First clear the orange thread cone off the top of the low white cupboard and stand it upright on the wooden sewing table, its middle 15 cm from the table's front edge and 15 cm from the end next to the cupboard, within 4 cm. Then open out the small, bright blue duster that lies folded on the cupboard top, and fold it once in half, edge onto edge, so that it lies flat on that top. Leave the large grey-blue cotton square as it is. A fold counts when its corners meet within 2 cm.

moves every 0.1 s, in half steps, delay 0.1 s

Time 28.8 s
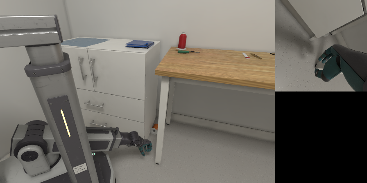C529 R510724429528594480536510593030t515525622i521570623m504570622r487571620l473572608e469663403

R525506536502478485500
R527508537502478485500
R531508539504478483500
R534506540504478483500
R537506541504480483500
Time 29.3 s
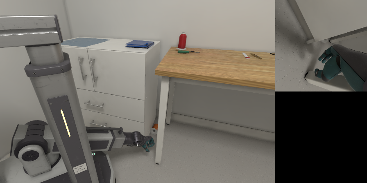C529 R518725439544589489517504598030t515525622i521570623m504570622r487571620l473572608e475668407

R541506543504480483500
R542506545503480482500
R544504548505480481500
R544504553505480481500
R543506555504482479500
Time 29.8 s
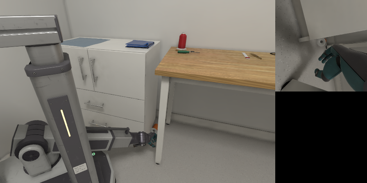C529 R530727452559581501499500600030t515525622i521570623m504570622r487571620l473572608e485674414

R541506559504484479500
R540504562504484479500
R538504566503484482500
R535504568502486485500
R533502569501488490500
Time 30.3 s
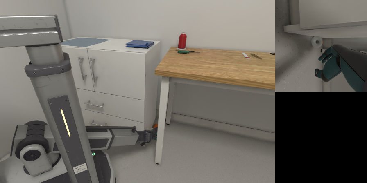C529 R541729469571570512484499599030t515525622i521570623m504570622r487571620l473572608e494681426

R531500570501490497500
R531498566501492506500
R528498560501494516500
R522496547500496523500
R516494534500498526500
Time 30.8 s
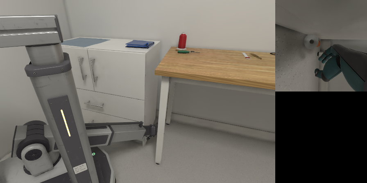C529 R548729485568572517477498597030t515525622i521570623m504570622r487571620l473572608e504681437

R511496526498500527500
R506496522498500527500
R504496518500502526500
R502496515501504525500
R499494514501504525500
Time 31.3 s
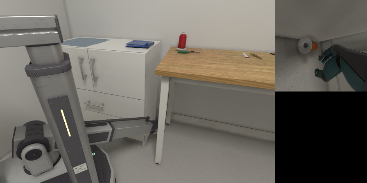C529 R551729493546587516479493597030t515525622i521570623m504570622r487571620l473572608e518677446

R496494512501504528500
R493496511502506527500
R490498511501508525500
R487498510503508524500
R486498508504508526500
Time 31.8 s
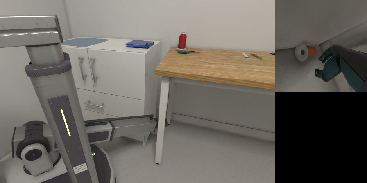C529 R548729496525596515487488598030t515525622i521570623m504570622r487571620l473572608e524675448

R485498507506510525500
R483498506506510525500
R482498504506510525500
R480498505507510524500
R480498505506510522500
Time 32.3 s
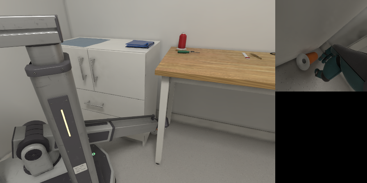C529 R543729498504598519499481598030t515525622i521570623m504570622r487571620l473572608e525677448

R479500504506510522500
R483500503507508519500
R488500503506506513500
R494498501
R497498499501500502500
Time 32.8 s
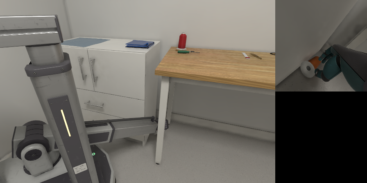C529 R538729499490596524510476597030t515525622i521570623m504570622r487571620l473572608e525679447

hold
hold
R499506506504502502500
R496514509506502506500
R495520510506502506500
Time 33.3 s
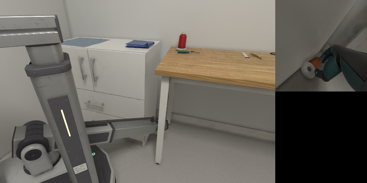C529 R538729500488596526511475596030t515525622i521570623m504570622r487571620l473572608e525680446

R496522509506502506500
R499520506505502504500
R499518503
R498516501
R500514500
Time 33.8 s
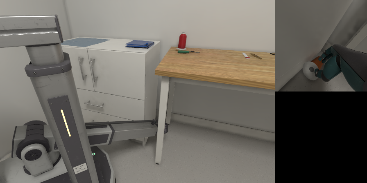C529 R537735502484594530513472595030t515525622i521570623m504570622r487571620l473572608e525687447

R500508500
hold
hold
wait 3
R502498499
hold
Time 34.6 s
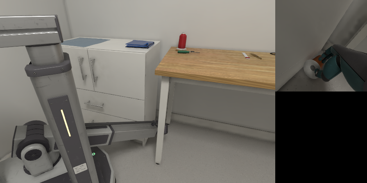C529 R537737502484594530514472595030t515525622i521570623m504570622r487571620l473572608e525689447

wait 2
Rt500503500i500499500m500498500r500496500l500495500
Rt500504500i500498500m500496500r500495500l500493500
Ri500498500r500494500l500493500
Rt500504500i500498500m500496500r500494500l500494500
Ri500497500m500496500r500494500l500496500
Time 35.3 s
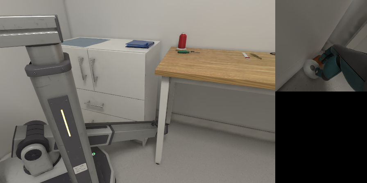C529 R537737502484594530514472595023t515529622i521568623m504566622r487564620l472564608e525689447

Rt500503500m500496500r500494500l500496500
Rt500503500i500497500m500496500r500494500l500496500
Rt500504500i500497500m500496500r500494500l500496500
Ri500497500m500496500r500494500l500496500
Rt499504500i500497500m500496500r500495500l500496499
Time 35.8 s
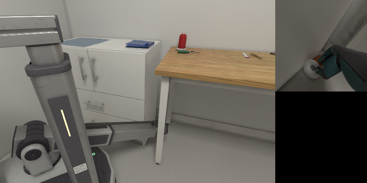C529 R537737502484594530514472595013t516534622i521564623m504559622r487555620l472558608e525689447

Rt499504500i500497499m500496500l500495499
Rt499504500i500497499m500496500
Rt500505500m500496500l501500500
Rt500505500i500500501m500496500l500501500
Rt500505500i500501501m500497500
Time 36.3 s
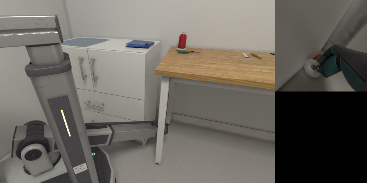C529 R537737502484594530514472595004t515538622i521560622m504554623r487552620l472554607e525689447

Rt500503500
Rt500500499i500498500m500501500l500501500
Ri500496499
Ri500495499
Ri500501500l500504501
Rt501506498i500499500m500498499l500506501
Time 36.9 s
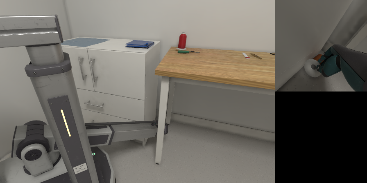C529 R537737502484594530514472595002t515539622i521558622m504554623r487552620l472556607e525689447

Rt501511496i500497499m500497499l501504501
Rt501509497l501501500
Ri499496499
Rl500498500
Ri500495499l499500500
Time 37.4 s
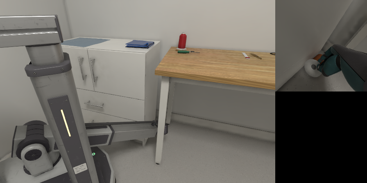C529 R537737502484594530514472595000t515542621i521559622m504553623r487552620l473560608e525689447

Rm500497499
R504498500500500496500t500508497i500495499m500496498r500499500l500499500
R513498502498500489500l501498500
R519496500497500483500t500509497
R522496501496500482500l500498500
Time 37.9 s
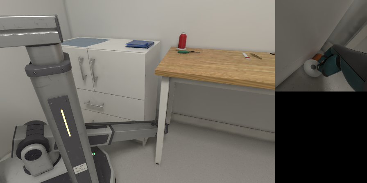C529 R539737502489595530512472595000t515542621i521557622m503553623r487551620l473558608e525689447

R523496500497500480500
R523496500497500480500m501494498
R522496498496500479500
R521498499496500479500
R520498497497502480500
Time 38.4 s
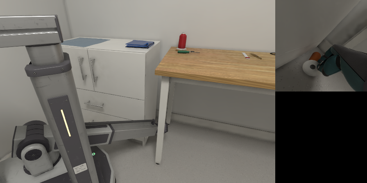C529 R546737501508596527506473596000t515542622i521557622m504554624r487551620l472557607e525687448

R518498496497502480500
R518498496496500479500
R516500495496500479500
R515500493497502480500
R512500493497502480500
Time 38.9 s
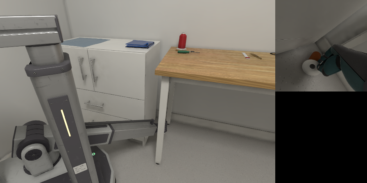C529 R552736500526594524502474597000t515542622i521557622m504553624r487551620l472557607e523686447

R511500491497500480500
R511500491497500480500
R510502489497502480500
R507502489497502480500i500498499m501493496l500499500
R505502485497502480500
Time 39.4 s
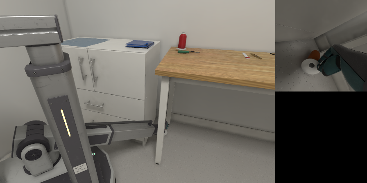C529 R555736497542588522499476597000t515542622i521557622m504553623r487551620l472557607e519688446

R504504483496502479500
R503506482496502479500
R500506481497502480500i500496499m500496499l500499500
R499508479496502482500
R497508480495500484500m500499500r500499500
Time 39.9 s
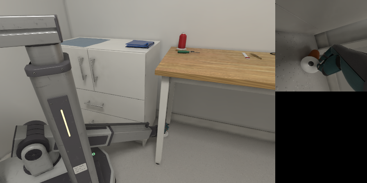C529 R556736493556580520496478598000t516544621i521559622m504549621r487551620l472555607e514690443

R498508485498500489500i500494498
Rl500499500
R501508497t499505498
R502508499497500499500
Rl501499500
hold
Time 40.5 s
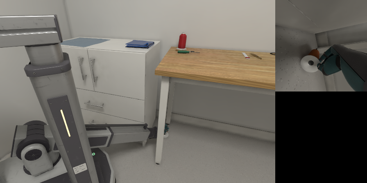C529 R556736490561577519495479598000t515545621i521561622m504550622r487550620l472554607e511691440

R499506494498502497500
R494502483498502492500
R488500472497502488500
R480502463499502487500t499504498
R472502458499502491500i500489497
R468502459500500496500i500492498
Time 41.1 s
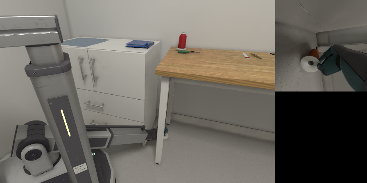C529 R553736484568571518495481598000t515545621i521560622m504550622r487550620l473553607e503692434

R466500460500500500500t499505498i499491498
R464500461500502504500t499506498i499494499
R464500461501502506500
R464500464502500508500
R464500464502500511500
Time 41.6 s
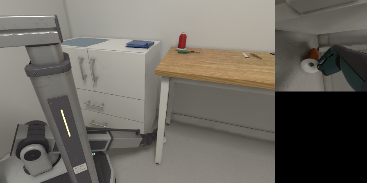C529 R543736473567572518496479598000t515543621i521557622m504550622r487550620l473553607e494691424

R464500464503500512500
R464500461503500512500
R464500461503500512500
R464500461502500515500
R467502462502500515500
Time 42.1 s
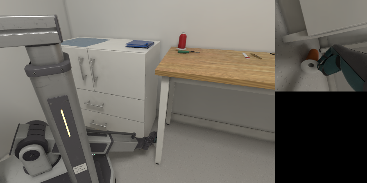C529 R534736463559578520499476597000t515543621i521557622m504550622r487550620l473553607e488689414

R467502462501500513500
R468502459503500512500
R469502458503500512500
R471504457500500512500t500507497
R473504456500498512500
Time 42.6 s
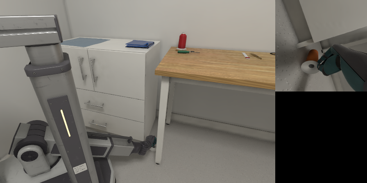C529 R526736453551583522501474597000t514544621i521556621m504551622r487550620l473553607e483687406

R472504454502498511500
R473506453501498509500
R474506455498498508500
R474506455498498508500
R474506455498496508500t502508497i500497499m501497499
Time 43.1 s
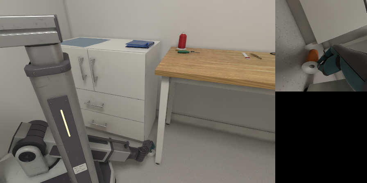C529 R518736440544587523502473596000t514544621i521556621m504552623r487550620l473553607e478685393

R474508455497494507500
R471508457499494506500t501504498i500501500m500497499
R467504462498490504500i500501500
R463500466496486500500
R464498475496484498500i500499500
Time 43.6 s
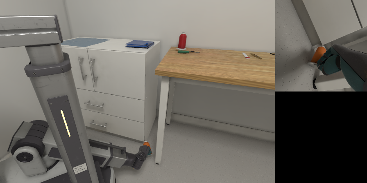C529 R509737429539588525496474597000t515546620i521556621m504552623r487550620l473553607e473684383

R465498484495484496500t501504499i500498500r500502500
R467498492495484496500t501505498i500497499
R467500497497484495500t501507498i500496499m501497499
R469500500498484492500t501507497
R471500502498484492500t500501500i500499500m500498500
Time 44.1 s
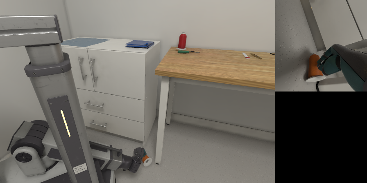C529 R500736426540587528480478596000t515546620i521556621m504551623r487552620l473553607e468683381

R472500503497484495500
R476500503497486495500m500498499
R482500502500490496500
Rt501503499
R498498501m500499499
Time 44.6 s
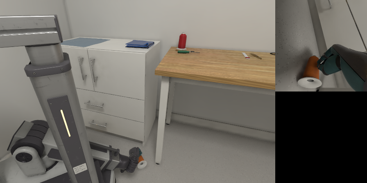C529 R494736426541586532468481593000t515545621i521556621m504551623r487552620l473553607e466683381

hold
hold
hold
Rt500502499
hold
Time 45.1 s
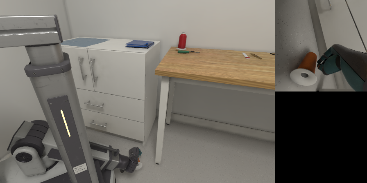C529 R494736427541586532468481593000t515546621i521556621m504551623r487552620l473553607e466683381

hold
hold
hold
R500500500
hold
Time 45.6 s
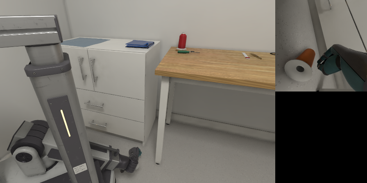C529 R494736427541586532468481593000t515545621i521556621m504551623r487552620l473553607e466683381

hold
hold
hold
hold
hold
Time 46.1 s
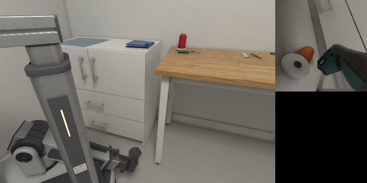C529 R494736427541586532468481593000t515545621i521556621m504551623r487552620l473553607e466683381

hold
hold
hold
hold
R509494506495506503500m500499500l499501500
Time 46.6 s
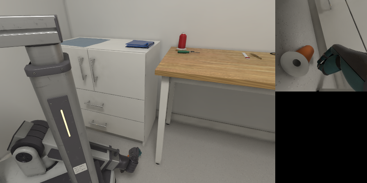C529 R494736427541586532468481593000t515545621i521556621m504551623r487552620l473553607e466683381

R516488511491514505500t500491502i500508501m500510502r499511502l497510501
R519482516490522506500t499470504i501523502m499526503r499527503l497528500
R520482518488528507500t500457501i500535500m500542500r499537501l498535496
R519486519487532510500t500463499i499527499m501533498r501528499l502530494
R516490518487534510500t500478497i499518497l502513496
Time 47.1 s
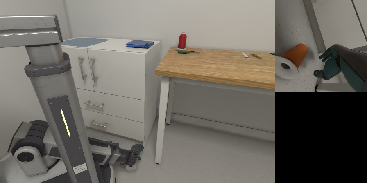C529 R499733430539591515490488599066t515508624i522588623m504589625r486586622l470588605e465676389

R515494517488534507500t500491498m500507498r501510498l502508497
R511498514490534506500i500504499
R507498512491534508500
R506498513490534506500r500502499
R503500512490534506500
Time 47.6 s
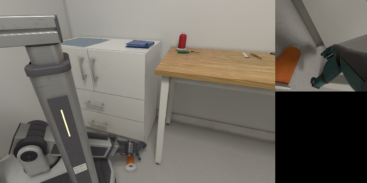C529 R502732433534594494522498598082t515499622i521596621m504596623r487596620l472595602e463672399

R501500509491536505500
R497500507493536504500
R495502508492536502500
R494502506492536502500
R492500502492536502500
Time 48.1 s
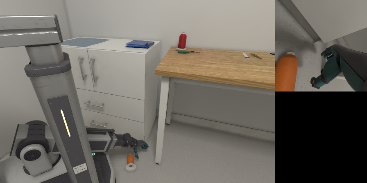C529 R501733435525594478552506585082t515499622i521596621m504596623r487597619l472596602e458671409

R489500502494538501500
R487500501493538500500
R486500499493536500500
R485498498494536499500
R481498495493536497500
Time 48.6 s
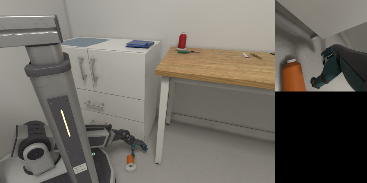C529 R497733435515593467577510563082t515499622i521596621m504596623r487597619l472596602e453670417

R475498494493536497500
R474500492495538496500
R473500491496538498500
R471500492494536499500
R469498491493534497500
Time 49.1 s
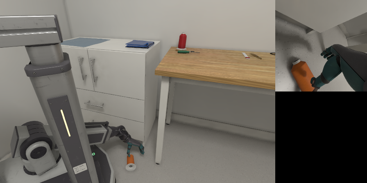C529 R490733432506592460593510536082t515499622i521596621m504596623r487597619l472596602e448671423

R470500490495534496500
R472500489496532498500
R477500493496524500500
R482500494496516500500
R492500498497508499500
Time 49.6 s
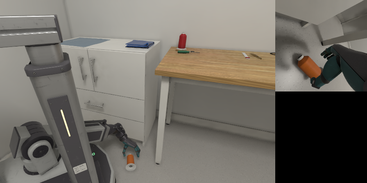C529 R483733430496590457599508509082t515499622i521596621m504596623r487597619l472596602e443672429

hold
hold
R500500500
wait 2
R500500500
R500502500
hold
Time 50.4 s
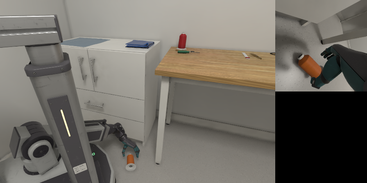C529 R483733430496590456599508508082t515499622i521596621m504596623r487597619l472596602e443672430

hold
hold
R499516498501500497500t500503500i500495501m500496500r500496500l500497501
R499534498501500494500i500494501m500498500r500495500l500496502
R499544498500500493500t500512501i500490502m500496501
R499544498t500502500i500499500m500498500l500501500
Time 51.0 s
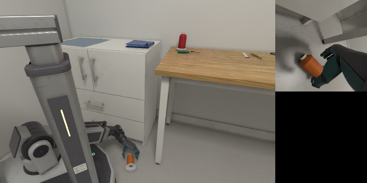C529 R482738429498590457600506508076t515502622i521591622m504594623r487593619l472592603e442675429

R499538498500500496500t500501500l500499500
R499530498
R500524500l500499500
R500520500
R500512500
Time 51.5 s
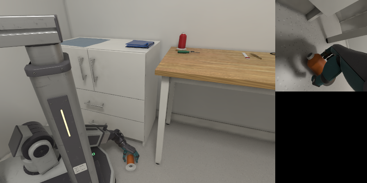C529 R482747429500590456600503508072t515504622i521591622m504592623r487592619l472591603e442685430

hold
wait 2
Rt500503500i500497500m500496500r500496500l500504499
Rt500507500i500493500m500493500r500492500l500501500
Rt500510500i500490500m500490500r500490500l500498501
Rt500510500i500489500m500489500r500489500l501493503
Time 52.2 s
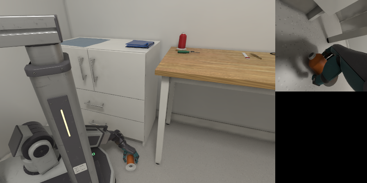C529 R482748429500590456600503508063t515508622i521586623m504587623r487587619l472594602e442686430

Rt500507500m500489500r500489500l501492503
Rt500493500i500493500m500494500r500495500l500491503
Ri500495500m500501500r500501500l500491502
Rt499497499i500500501m501500500r501500500l500490502
Rt500513499i500496500m500497500r500498500l500492501
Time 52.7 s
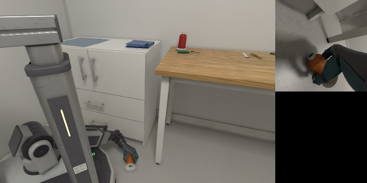C529 R482748429500590456600503508054t515507622i521574623m504578623r488578619l472579607e442686430

Rt501527495i500489498m500492498
Rt503534492i499483497m500490498r500495499l500497500
Rt502531492i499482496m500490497r500495499
Rt502532491i499479496m501487497l500496500
hold
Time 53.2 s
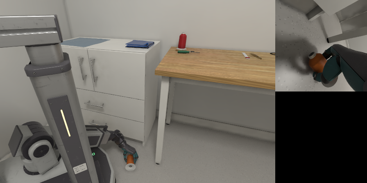C529 R482748429500590456600503508045t516514622i520574623m504576623r487576619l472573607e442686430

Rt501532490
Rm500488497
hold
R500488500
R500470500
R505454497501500502500t499532490
R514446492501502506500
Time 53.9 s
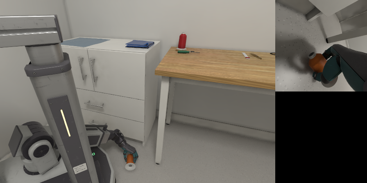C529 R482745429500590457600503508045t517514622i520574623m504575623r487576619l472570607e442683430

R525440483504504510500t499531491i500480496
R535434474504504514500
R543428467505504516500t499530491i500481496r501496500
R543424467505506516500t499529491i500482496m501489497
R542422469507506515500
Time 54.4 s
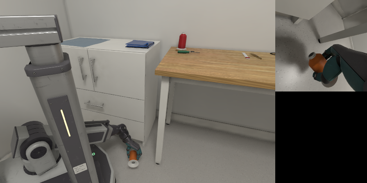C529 R490729423490591460599513505045t516514623i521574623m504575623r487576619l472570607e451667424

R539420471506506513500t499529491
R534420472506508513500t499531490i500481496m500488497r500495499
R533418473506508510500t499532490m500487497r500494499
R529416475507508507500i499480496
R525414475509508506500
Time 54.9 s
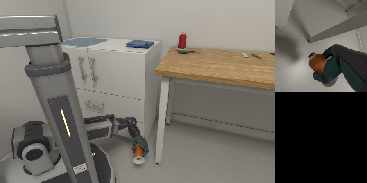C529 R500705415475591468597526499045t515514622i522573623m504576623r488576619l472570607e466643414

R523412476509508506500
R520412476508508505500
R517412478509508504500
R514412477509508504500t499531491i500481497r501495499
R512412478508508502500
